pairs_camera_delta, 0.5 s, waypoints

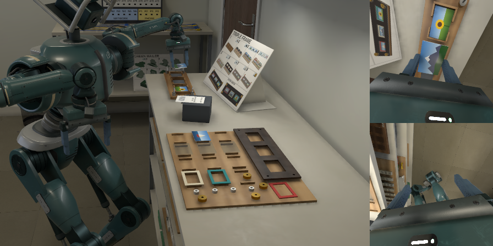R -278 64 1300, -3 92 39, -84 19 -50, 110. L -24 -282 2177, 9 94 34, -99 12 -9, 56. Base. Camera 1513, 3 -92 -39

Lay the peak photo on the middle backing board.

R: position x=+0 y=+0 z=+0 | L: position x=-7 y=+48 z=+46 rotation rx=+0.3 ry=+0.0 rz=+0.0 grip=-9 | base forward=+0 left=+0 turn_left=+0.0
